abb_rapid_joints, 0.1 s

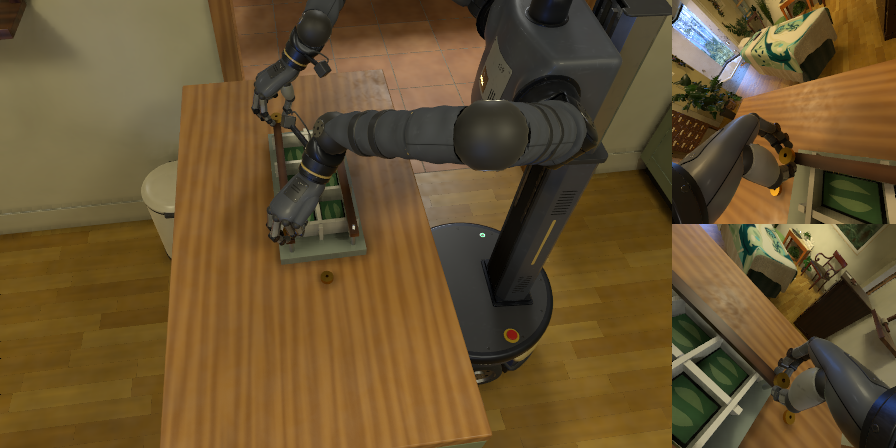R joints 111 28 -114 101 -108 54 -115, 585 -52 91, 0 -1 -100, 96 29 0, 17, tips 16 29 124, 24 60 126, 6 64 125, -10 43 56, -22 42 51. L joints -46 144 35 110 76 -64 110, 560 277 91, 0 0 -100, -76 -65 0, 18, tips 16 -29 124, 24 -63 125, 6 -63 124, -10 -42 56, -22 -41 51. Torso joints 645. Base. Camera 512 916 930, -4 -61 -79, -100 7 0
T_ROB_R: MoveAbsJ [111.1,27.9,-113.7,100.7,-108.3,53.6,-114.7], vmax, fine, tool0;
T_ROB_R: g_MoveTo 17.5;
T_ROB_R: Set_thumb [15.9,29.4,124.2];
T_ROB_R: Set_index [24.3,60.2,125.5];
T_ROB_R: Set_middle [6.0,63.5,125.3];
T_ROB_R: Set_ring [-10.4,42.6,55.6];
T_ROB_R: Set_little [-21.9,41.7,50.9];
T_ROB_L: MoveAbsJ [-46.1,144.1,34.6,110.0,76.4,-64.0,109.9], vmax, fine, tool0;
T_ROB_L: g_MoveTo 18.2;
T_ROB_L: Set_thumb [15.8,-29.4,124.1];
T_ROB_L: Set_index [24.1,-62.6,125.0];
T_ROB_L: Set_middle [5.8,-62.6,124.2];
T_ROB_L: Set_ring [-9.7,-42.1,56.0];
T_ROB_L: Set_little [-21.9,-41.4,50.7];
Set_torso [645.3];
Set_base [0.0,0.0,0.0];

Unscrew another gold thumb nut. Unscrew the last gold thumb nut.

T_ROB_R: MoveAbsJ [108.8,31.8,-112.0,97.4,-96.6,44.5,-144.4], vmax, fine, tool0;
T_ROB_R: g_MoveTo 2.9;
T_ROB_R: Set_thumb [14.5,41.9,121.2];
T_ROB_R: Set_index [23.0,54.7,123.6];
T_ROB_R: Set_middle [5.8,57.0,123.2];
T_ROB_R: Set_ring [-10.6,42.8,55.3];
T_ROB_R: Set_little [-21.5,41.6,50.9];
T_ROB_L: MoveAbsJ [-54.2,145.3,44.5,103.7,81.1,-80.8,123.0], vmax, fine, tool0;
T_ROB_L: g_MoveTo 3.2;
T_ROB_L: Set_thumb [16.6,-41.9,120.7];
T_ROB_L: Set_index [22.6,-57.4,123.2];
T_ROB_L: Set_middle [6.4,-59.9,123.4];
T_ROB_L: Set_ring [-10.7,-43.1,56.0];
T_ROB_L: Set_little [-21.6,-41.4,50.7];
